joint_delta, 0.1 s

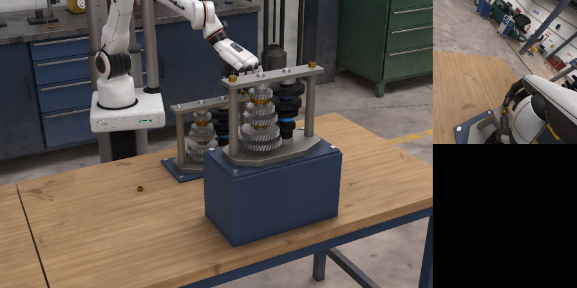R joints -34 17 86 4 48 -39, 584 428 1020, 0 0 -100, 62 79 0, 10, tips 21 43 154, 29 87 156, 9 63 102, -14 59 91, -30 57 82. Torso joints 425. Base. Camera 2315 79 1676, -90 13 -43, 16 99 -2

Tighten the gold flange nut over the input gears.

R500500500500500500492t488506500i511494500m500500500r500500500l501500499 B500500500
